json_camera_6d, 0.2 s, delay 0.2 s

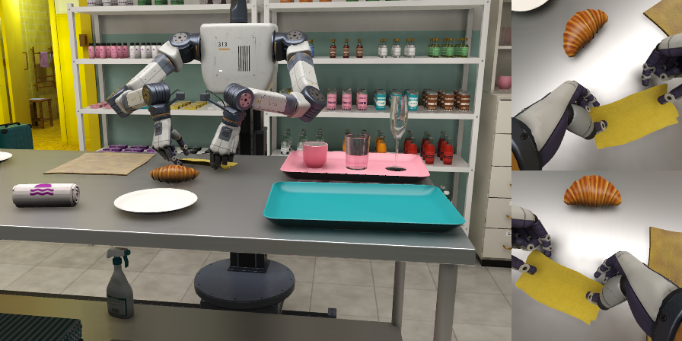R -240 -42 1701, 52 68 51, -33 72 -61, 20, tips 15 22 125, 16 70 125, 6 43 72, -10 41 64, -21 40 58. L -119 -30 1650, -10 62 78, 33 -72 61, 19, tips 15 -23 124, 16 -69 125, 6 -44 72, -10 -40 64, -22 -39 56. Base. Camera 1288, -1 -97 -24
{"right": {"position": [-0.240, -0.042, 1.701], "rotation": [0.786, -0.152, -0.599, -0.328, 0.718, -0.613], "gripper": 0.020, "thumb": [0.015, 0.022, 0.125], "index": [0.016, 0.070, 0.125], "middle": [0.006, 0.043, 0.072], "ring": [-0.010, 0.041, 0.064], "little": [-0.021, 0.040, 0.058]}, "left": {"position": [-0.119, -0.030, 1.650], "rotation": [-0.939, -0.317, 0.133, 0.329, -0.717, 0.615], "gripper": 0.019, "thumb": [0.015, -0.023, 0.124], "index": [0.016, -0.069, 0.125], "middle": [0.006, -0.044, 0.072], "ring": [-0.010, -0.040, 0.064], "little": [-0.022, -0.039, 0.056]}, "base": [0.000, 0.000, 0.000]}

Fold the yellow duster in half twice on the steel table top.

{"right": {"position": [-0.243, -0.045, 1.693], "rotation": [0.799, -0.181, -0.573, -0.352, 0.633, -0.690], "gripper": 0.025, "thumb": [0.014, 0.019, 0.125], "index": [0.015, 0.075, 0.125], "middle": [0.006, 0.044, 0.074], "ring": [-0.010, 0.041, 0.066], "little": [-0.021, 0.040, 0.059]}, "left": {"position": [-0.122, -0.033, 1.642], "rotation": [-0.924, -0.350, 0.155, 0.355, -0.633, 0.687], "gripper": 0.026, "thumb": [0.014, -0.019, 0.124], "index": [0.015, -0.077, 0.125], "middle": [0.006, -0.043, 0.074], "ring": [-0.010, -0.040, 0.065], "little": [-0.021, -0.039, 0.058]}, "base": [0.000, 0.000, 0.000]}
